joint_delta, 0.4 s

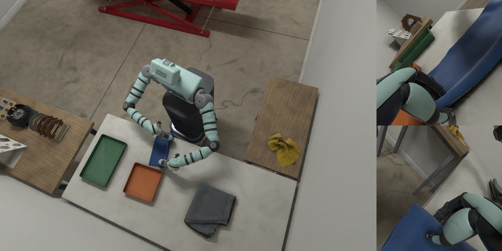R joints 78 23 -66 98 -123 75 141, 398 107 14, 1 -7 -100, -21 98 -7, 16, tips 13 25 105, 18 54 106, 4 51 106. L joints 65 59 -55 86 120 -59 -27, 577 175 15, 3 -10 -99, -34 93 -10, 20, tips 13 -19 105, 18 -51 105, 4 -53 105. Torso joints 173. Base. Camera 639 628 1580, -24 -28 -93, -55 83 -10

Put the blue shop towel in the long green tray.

R501499498498499501499484t500506500i500490499m500491499 L495497502497501504492480t500492500i500509500m500508500 B500500500
